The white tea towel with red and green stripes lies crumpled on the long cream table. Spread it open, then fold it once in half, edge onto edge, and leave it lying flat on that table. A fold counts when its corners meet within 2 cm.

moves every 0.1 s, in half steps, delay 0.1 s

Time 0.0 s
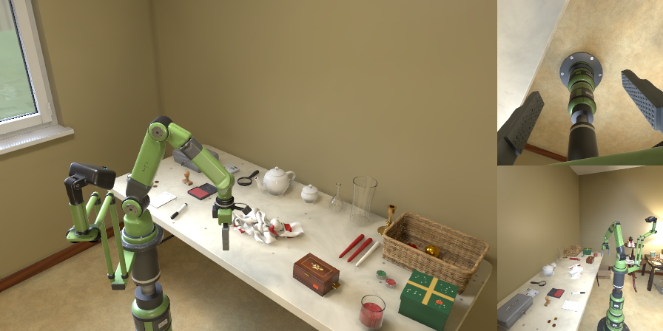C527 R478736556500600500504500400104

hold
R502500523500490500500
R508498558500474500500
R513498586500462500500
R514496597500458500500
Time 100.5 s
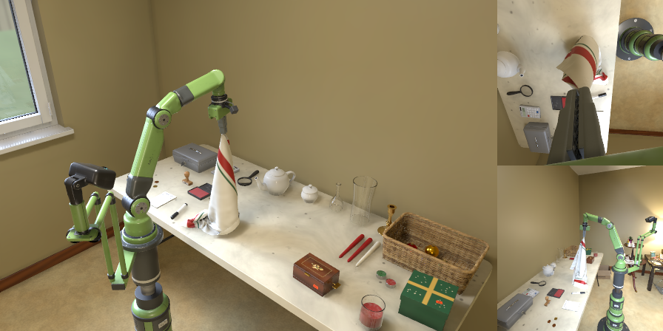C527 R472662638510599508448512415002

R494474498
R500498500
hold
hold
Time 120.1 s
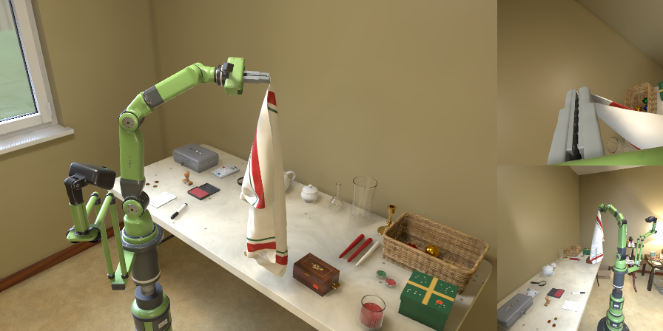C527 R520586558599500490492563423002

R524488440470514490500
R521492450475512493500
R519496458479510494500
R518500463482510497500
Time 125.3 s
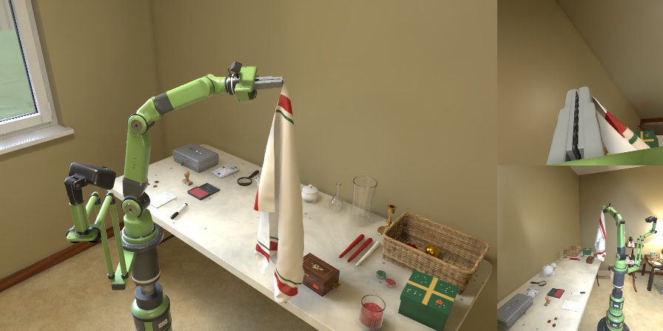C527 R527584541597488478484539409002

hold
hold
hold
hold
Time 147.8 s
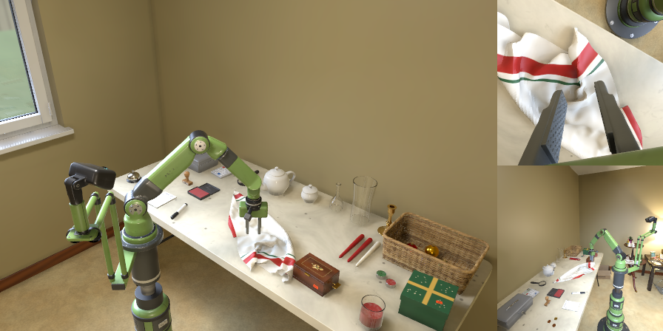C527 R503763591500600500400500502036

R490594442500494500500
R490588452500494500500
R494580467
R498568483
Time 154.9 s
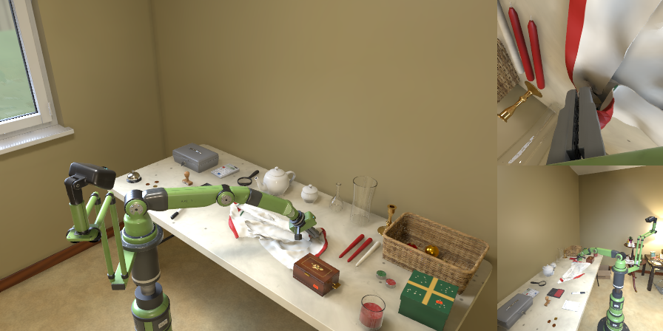C527 R576781619565574516424563516002

hold
R497512497
R493524494
R490530491
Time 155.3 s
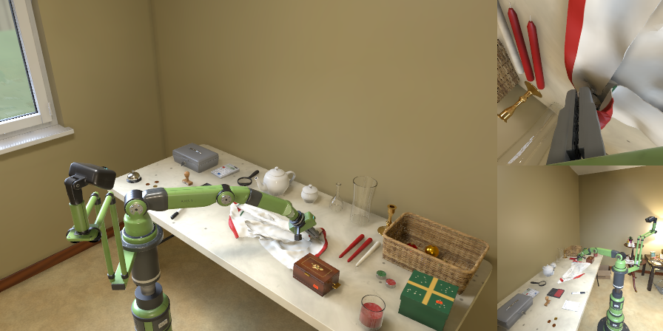C527 R576783619565574516424563516002

R489526493500500500518
R493516496
hold
hold
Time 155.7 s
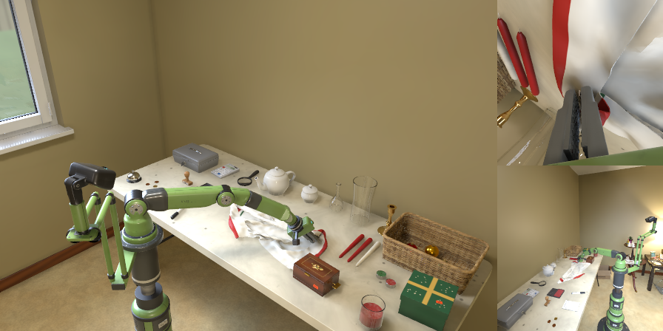C527 R574786618565574516424563516017

R500500500
hold
R498494499
R488458497
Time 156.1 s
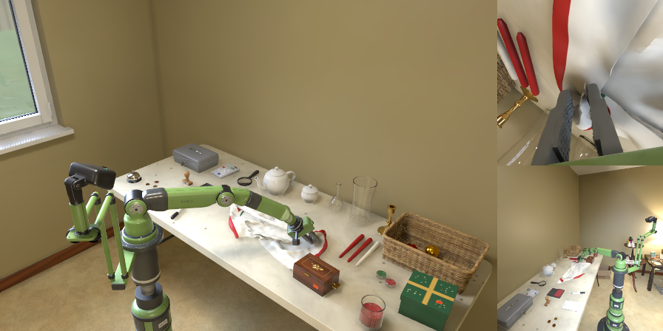C527 R574786618565574516424563516020

R472418495499498502530
R453400498494492509500
R439408503488486515500
R431428511484478521500
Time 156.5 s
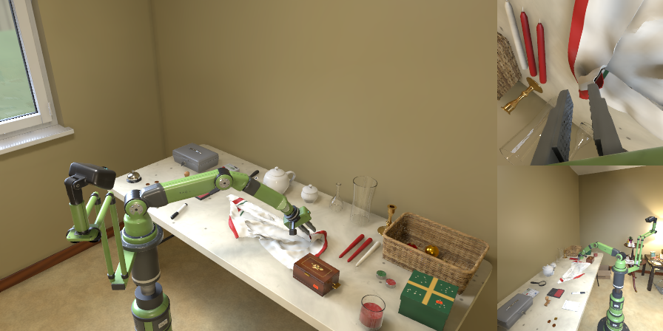C527 R566769617561578516421560510030

R429446512481474524500
R429460510481474524500
R432466507481474524500
R434468508479472525500
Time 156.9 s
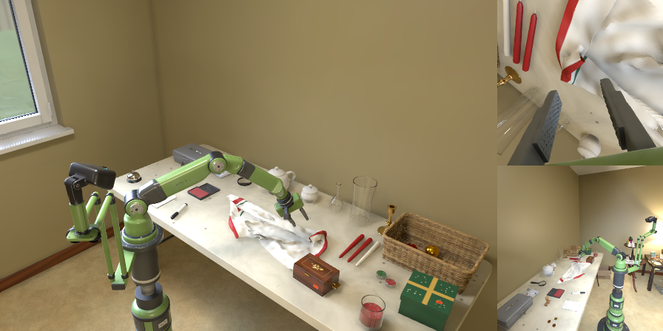C527 R553760619546588515413548489050

R434468508479472525530
R431468511481472524500
R429470512482470520500
R425474518485468519500
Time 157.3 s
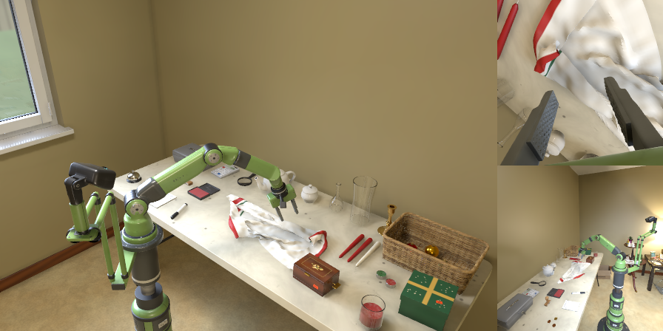C527 R539753621530595510411531467073

R424478522485466517500
R421482525488464515500
R418484528489462512500
R418484530491462512500
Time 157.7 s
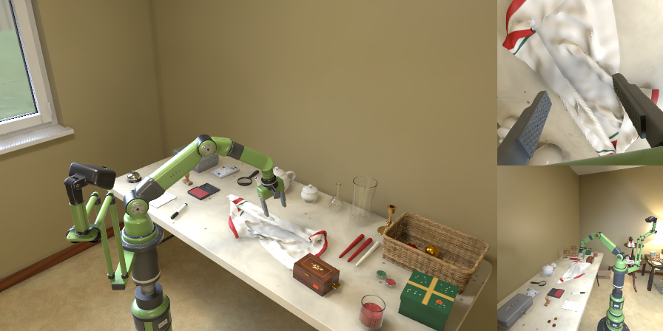C527 R524749626518598507420519443080

R415486532491462512500
R418486530493464513500
R416486530493464511500
R415486532493462511500
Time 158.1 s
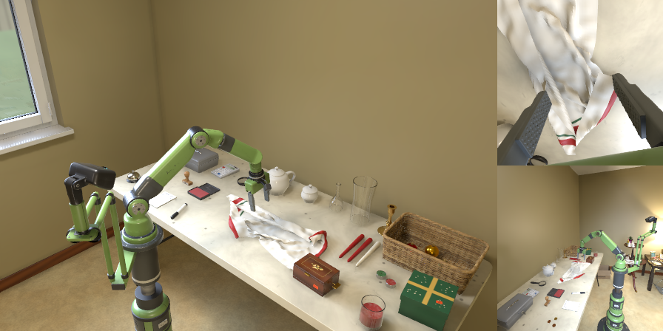C527 R507746632509599505436510424080

R415486532491462510500
R415486532491462512500
R420486529491466510500
R447492519496478507500
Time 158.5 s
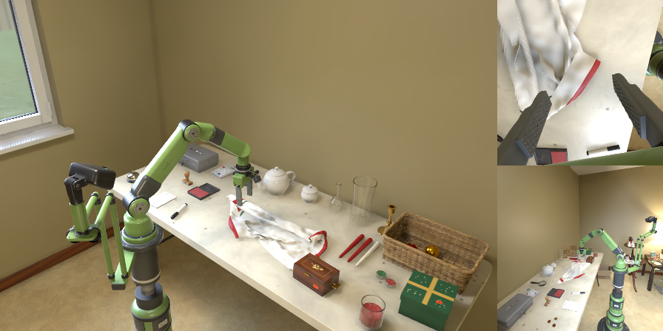C527 R492744637502600501455502411080

hold
R498500501499498502500
R500500500
hold
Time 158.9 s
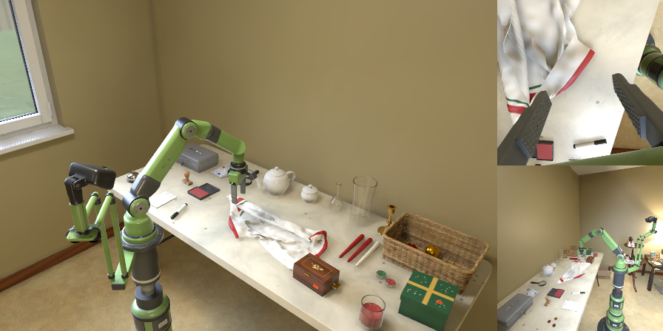C527 R488743639500600500461500408080

R504514499500508500460
R511536497500522500460
R514554495500534500460
R514558493500538500460
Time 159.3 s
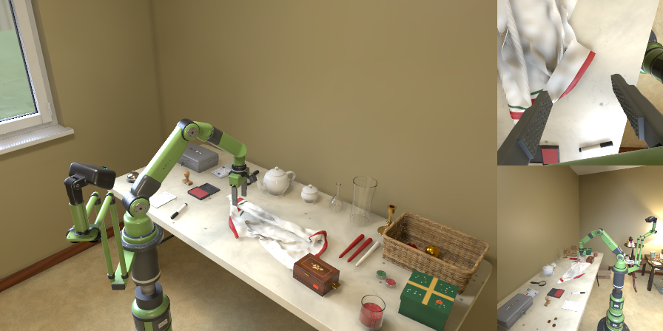C527 R489749639500600500450500413066

R514558493500538500470
R516558494501538498500
R516558494501538498500
R514558493500538500500
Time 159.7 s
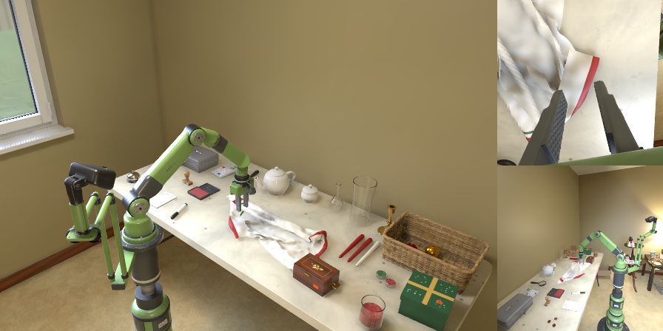C527 R492760637501600500429500429036

R514558493500538500500
R514558495500538500500
R514558495501538498500
R514560493500538500500
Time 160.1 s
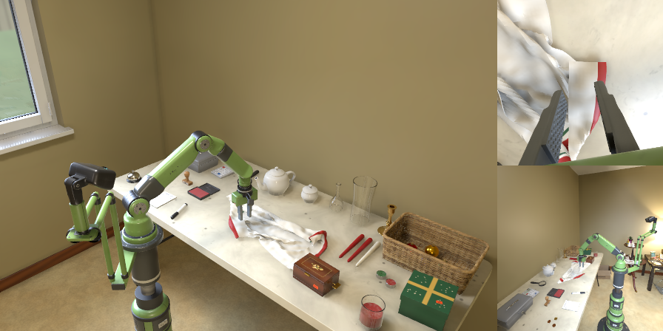C527 R495772636500600499413500451036

R512562493502534501500
R511568497502528501500
R507566498501518498500
R502558499
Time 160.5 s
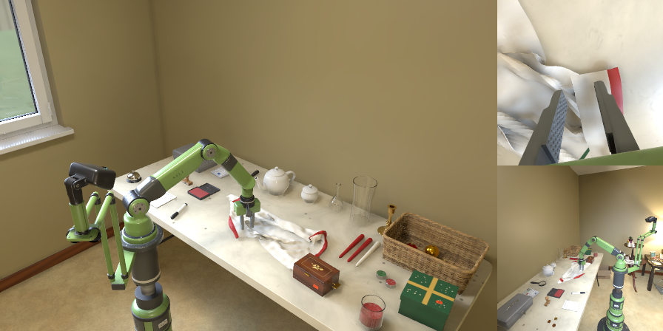C527 R497785635500600500405500469036

R501544498500502500500
R500534500
R500524500500500500493
R496514499
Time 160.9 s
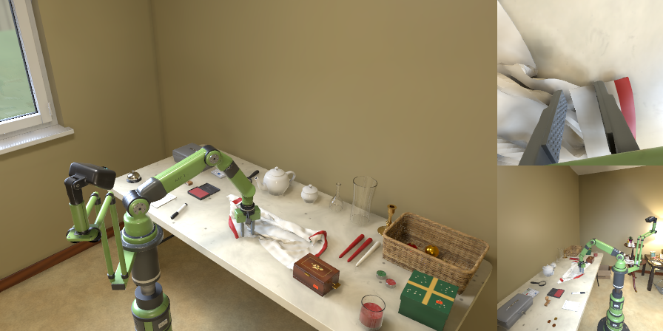C527 R497793635500600500405500470035

R492506498501500498490
R490502497500500500490
R492502498500500500490
R492506498
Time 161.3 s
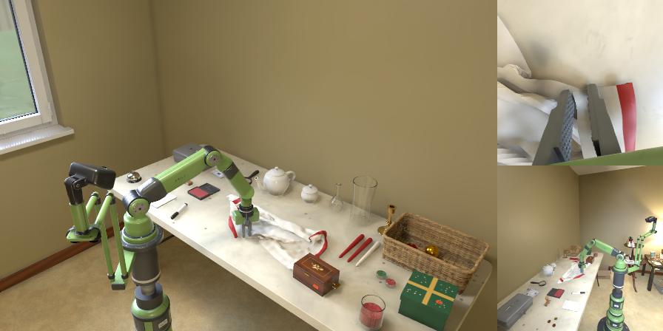C527 R496794635500600500405500470015

R492508498500500500493
R490508497
R490506497
R488508497
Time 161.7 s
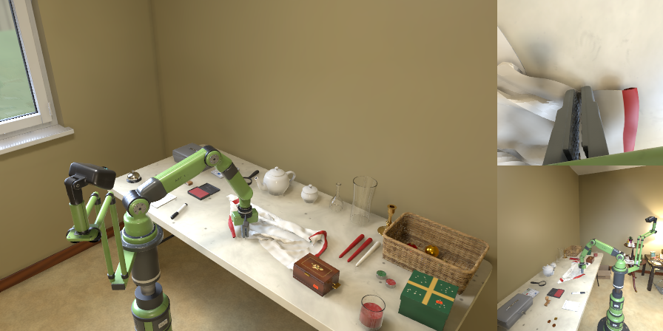C527 R494795634500600500405500470007

R490506497
R494504498500500500495
hold
hold
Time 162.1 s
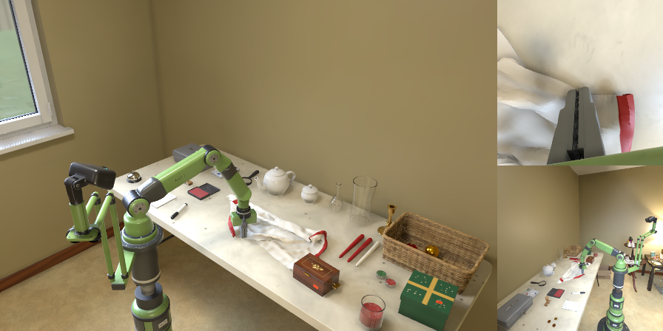C527 R493795634501600500405501470002

hold
R493472496
R487438495
R485416496
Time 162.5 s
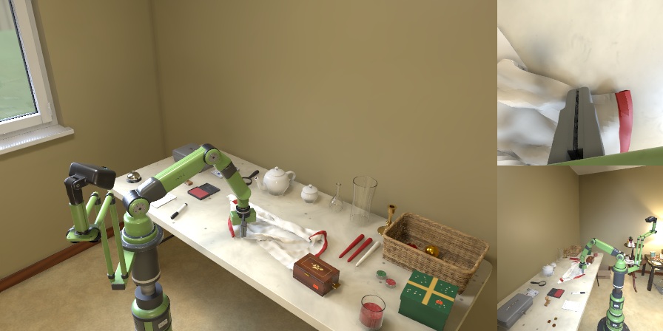C527 R492792633500600500405500470001

R483422495
R486450496
R494480498
hold
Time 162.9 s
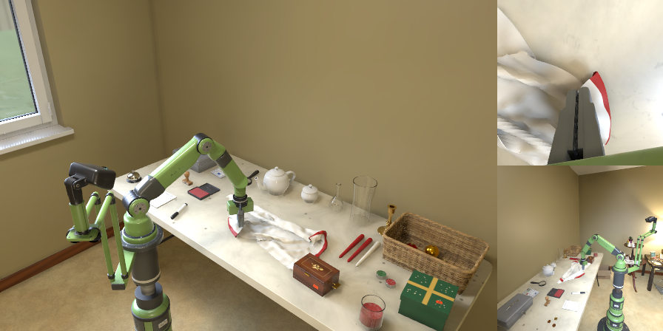C527 R489779633500600500405500470001

hold
hold
R490458506500498500500
R478416513500496500500
R473392518500496500500
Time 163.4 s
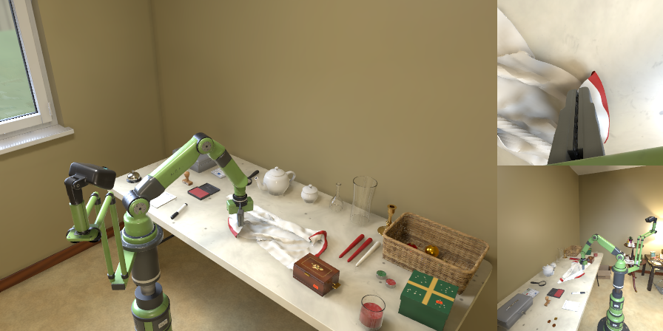C527 R488774634500600500405500469001

R469392517499496502500
R466392520499496502500
R461392521500494500500
R456396526500494500500
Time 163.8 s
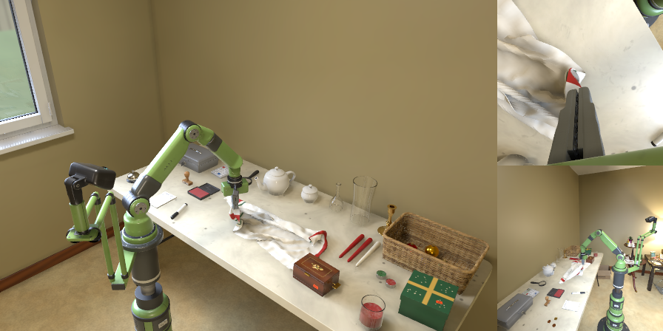C527 R483755637500600500406500467001

R451400529499494502500
R444404533499492502500
R437414535500492500500
R421448533500492500500
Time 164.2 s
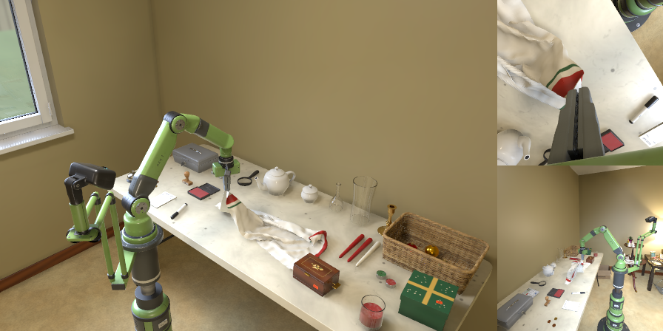C527 R473735642500600500407500463001

R410490528499492502500
R406534519499492502500
R414564513500492500500
R417578507499494502500
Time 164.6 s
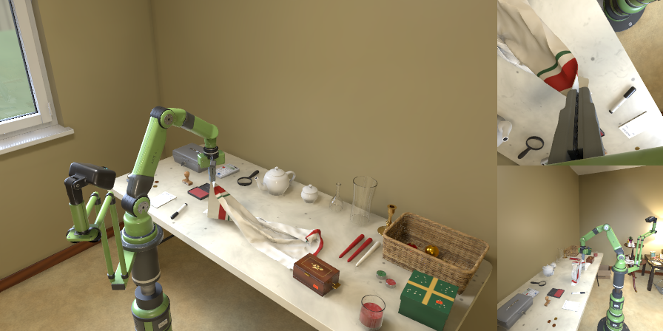C527 R457730648501600500410500457001

R417582507501494502500
R418584512503494505500
R420586514506496510500
R425588520506496516500
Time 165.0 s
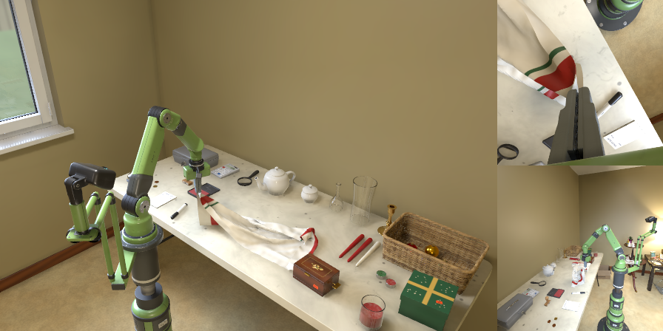C527 R438749650499600501412499453001

R428590521510496519500
R430594523511496521500
R430596521512498524500
R433596518512498526500
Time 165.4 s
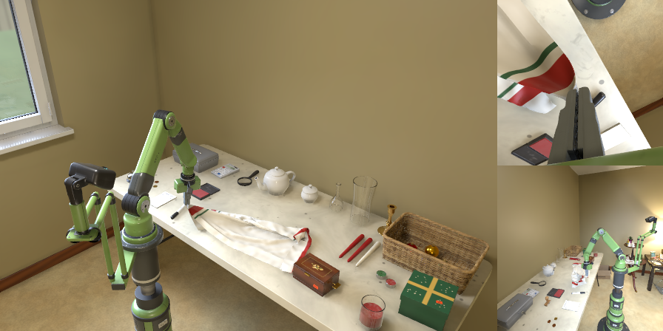C527 R423767654486599506413490451001

R438590515512496524500
R460560510509498515500
hold
hold
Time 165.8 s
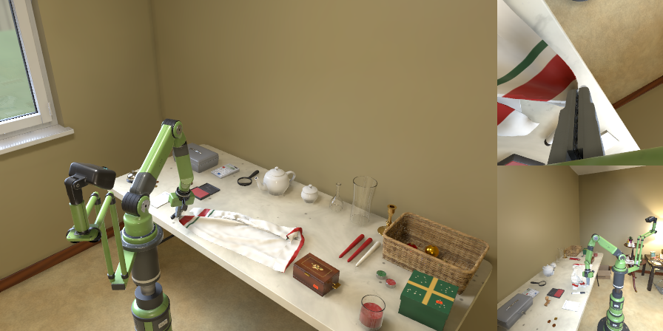C527 R413782656473596511416482449001

hold
hold
hold
R495522497499500504500
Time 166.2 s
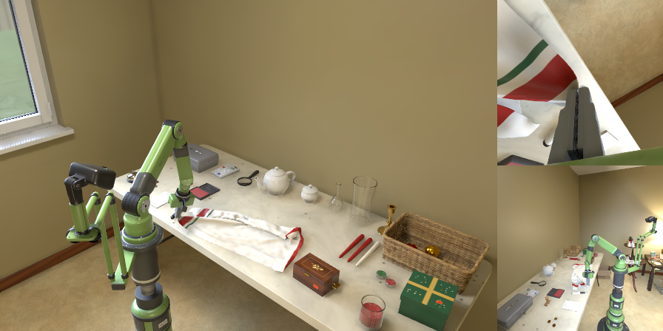C527 R413782656473596512416482449001

R489546493498498506500
R486556490498498506500
R486550492498498506517
R491530496
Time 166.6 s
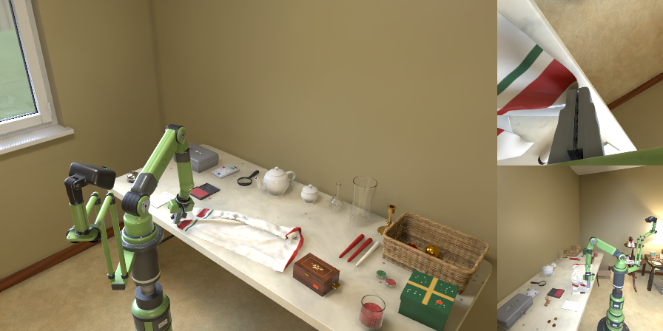C527 R411791655470595510417479449001

R496512499499500502500
hold
R502494501
R510460501500498500500
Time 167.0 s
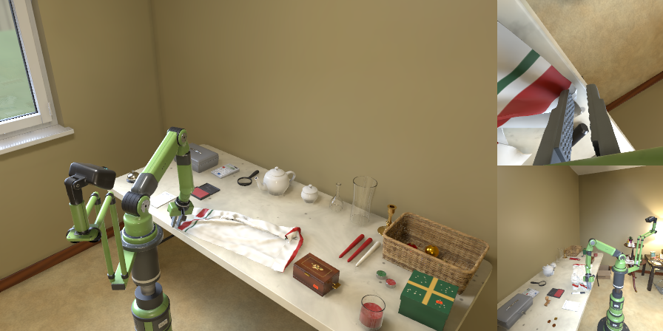C527 R410793655468594510417478449018

R520424503501494498540
R531410514503484495540
R539416527506474493535
R544436536506468491500
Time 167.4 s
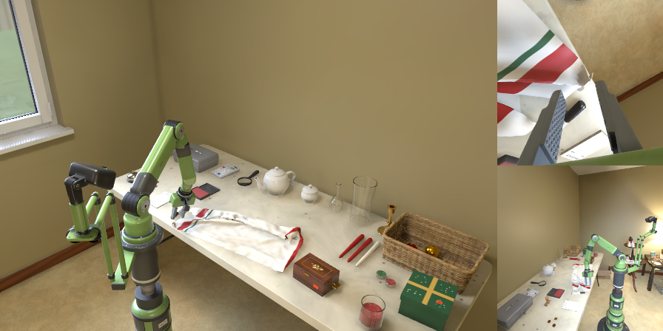C527 R416777657470595509422481440053

R543452540507466489500
R541464542507466489500
R540466544509464490500
R540466544509464488500
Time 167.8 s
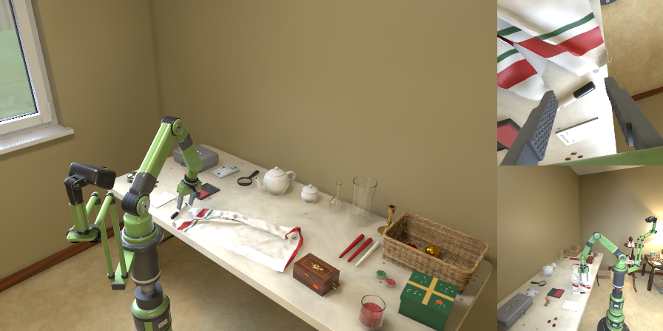C527 R424769665475596508438490423061

R541468542509464488500
R541468542507464489500
R539470539506468491500
R526480527506480493500
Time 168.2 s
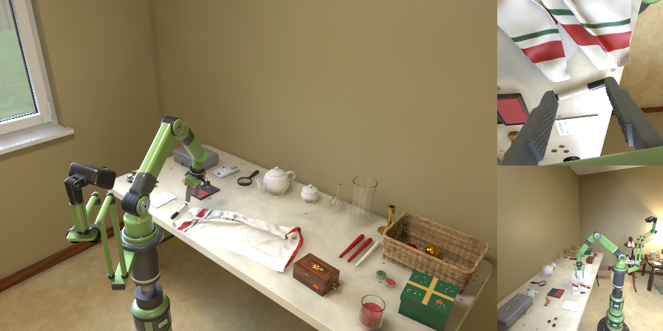C527 R432762674480598507458498409061

hold
hold
R498500499500500500500
hold
R489520510501504504470
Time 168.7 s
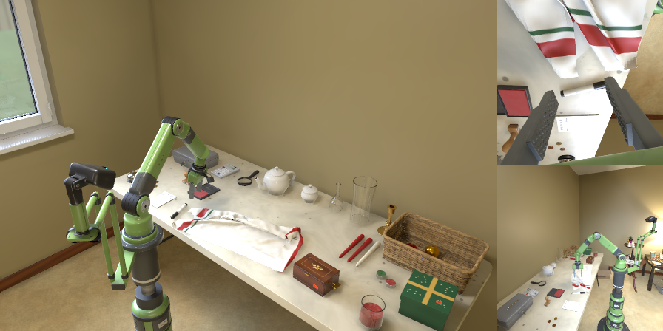C527 R434761675481598508461500408061

R470558527505510512500
R456588540510514517500
R450596541510516519500
R458588533509514515500
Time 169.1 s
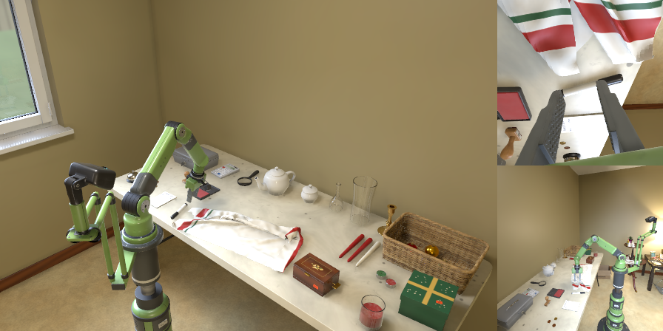C527 R426775681472595514454500411030

R474580522506508510500
R489566512505504505500
R497550505
R500540500
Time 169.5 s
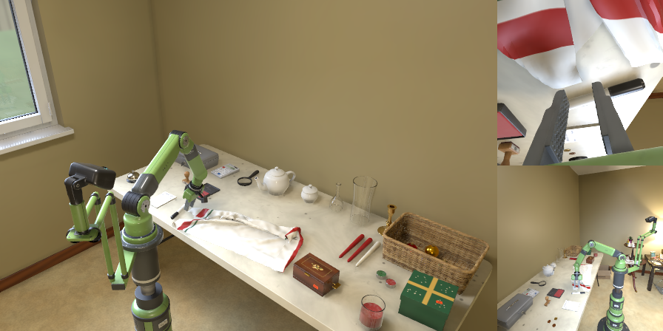C527 R423789685468593518450500413031

R500534500
R501528502501500498492
R503516505
R503512505498500499486
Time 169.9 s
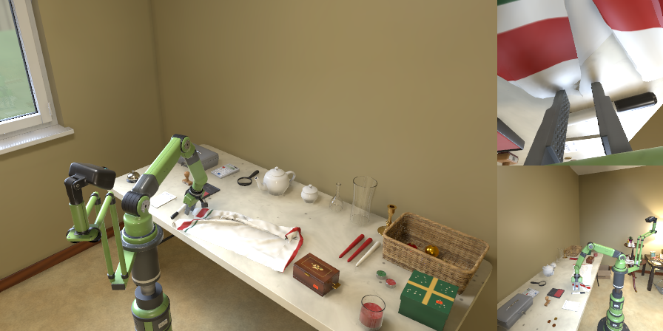C527 R423794685469593519450501413022

R501510504
R500510506498500499492
R502510507500500500493
R502510507
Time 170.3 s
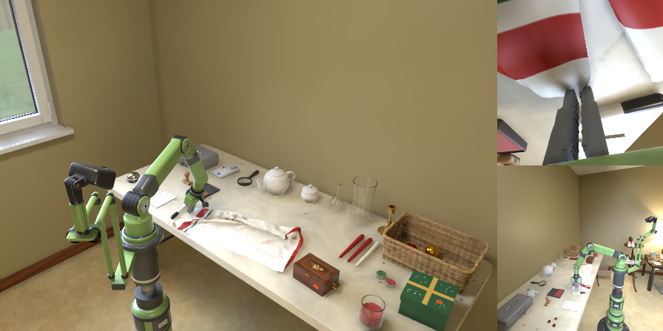C527 R424794687469593518450501413005

R502510507498500499495
R502510507498500499500
hold
hold
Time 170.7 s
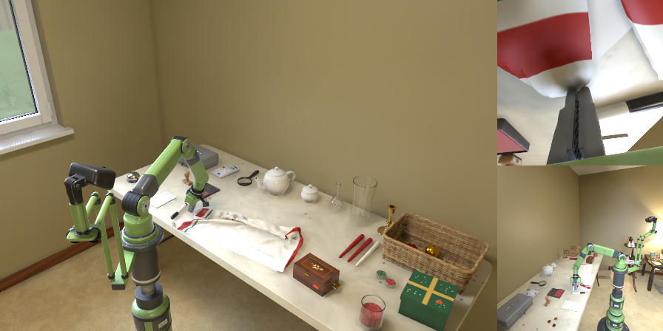C527 R424794688469594518450500413002

hold
hold
R506488493499498498500
R513464489496498493500
R518444488494498492500
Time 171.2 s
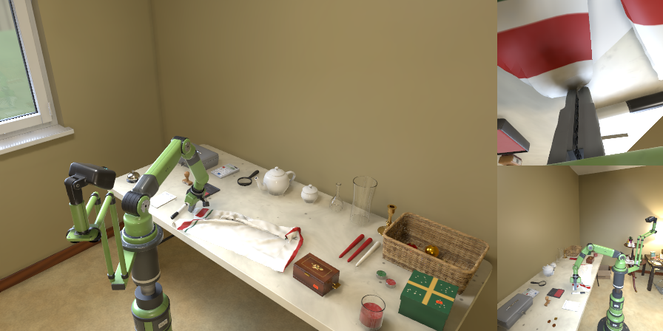C527 R425793687470594517451500413002

R518436488494498492500
R524420486493496488500
R530400481491492485500
R538388483490490483500
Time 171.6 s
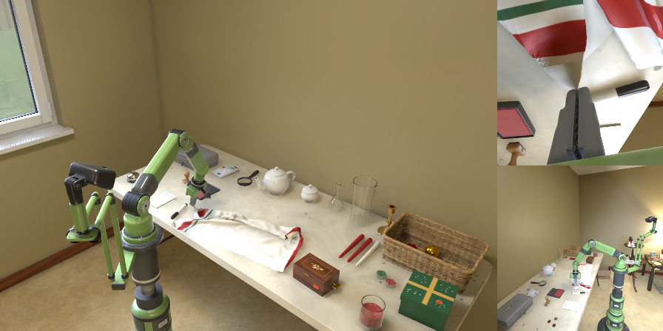C527 R428781685475596513452500412002

R543388484492490483500
R547390485492488483500
R551390486493488486500
R553392487493488486500
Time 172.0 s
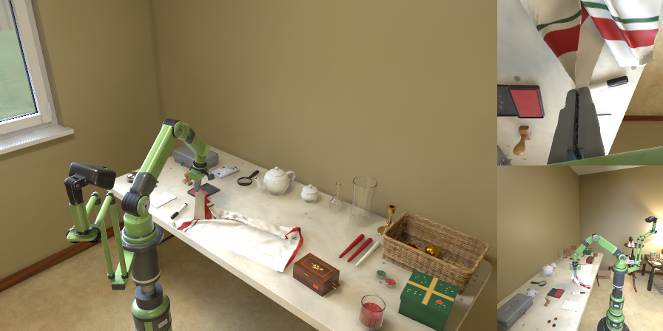C527 R438757682487599506459500409001

R555392487494488484500
R555394486492488483500
R553400487493488486500
R535436493496492491500
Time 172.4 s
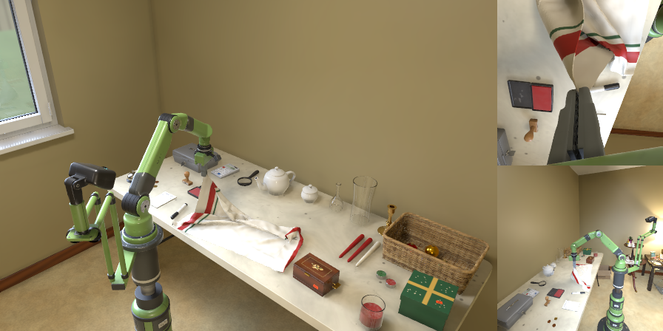C527 R449735679497600501467500406001

R516474496
R502498499
hold
hold
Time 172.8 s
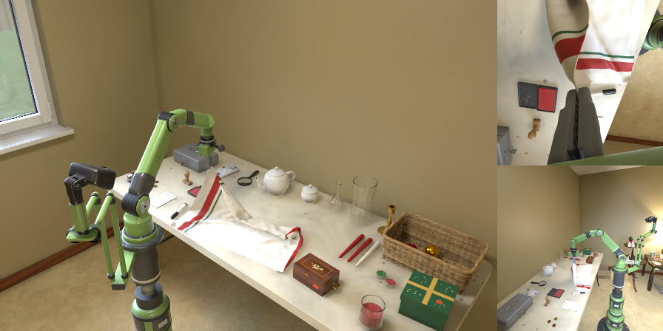C527 R452729678500600500469500405001

hold
hold
hold
hold
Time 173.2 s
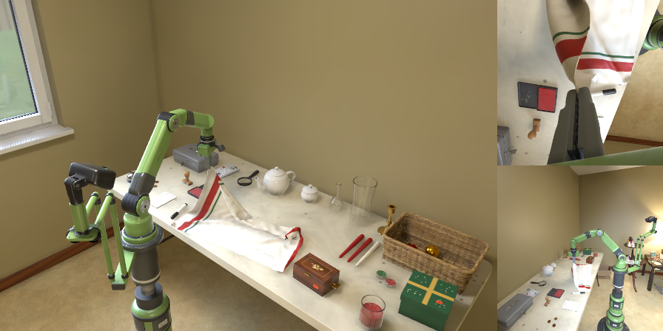C527 R452729678500600500469500405001

hold
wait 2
R511510520500496500500
R523522537500492500500
R529530547500490500500
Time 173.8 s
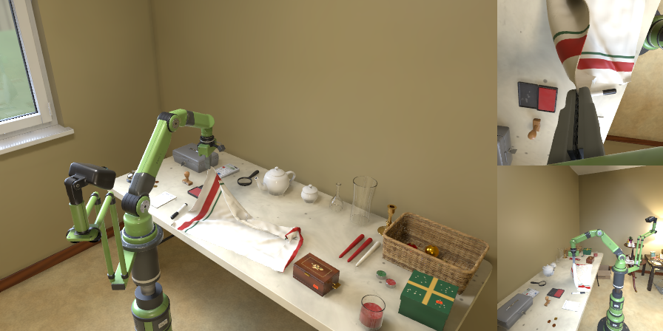C527 R453730681500600500471500404001

R532530550501490498500
R541536564501488498500
R549546581505484497500
R553562588510484492500
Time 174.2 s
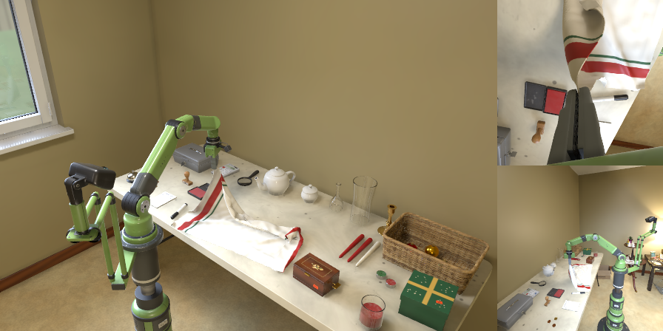C527 R460737692501600500478500402001

R555572589518484488500
R554580586525484484500
R556584587532484479500
R552586586535486478500
